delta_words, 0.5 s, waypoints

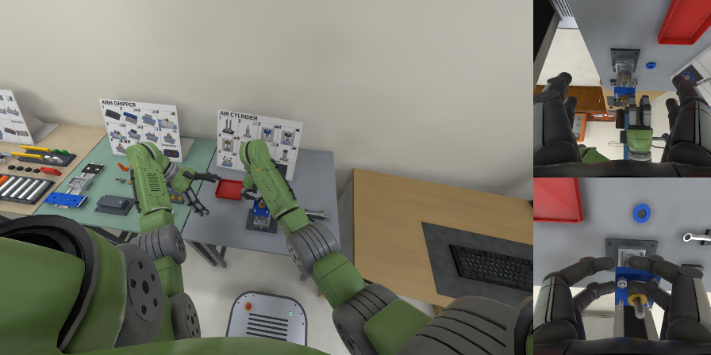R -36 686 404, 0 100 0, 100 0 -7, 15, tips 18 -15 131, 18 15 131, -18 15 131, -18 -16 131. L -216 637 378, 64 76 -10, 15 0 99, 126, tips 18 74 147, 18 -74 147, -18 -74 147, -18 74 147. Base. Camera 839, 0 81 59, 100 0 0

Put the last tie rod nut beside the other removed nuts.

R right 0 tipaway 0 close 15t500509500i500490500m500496500r500503500 L right 0 B500500500
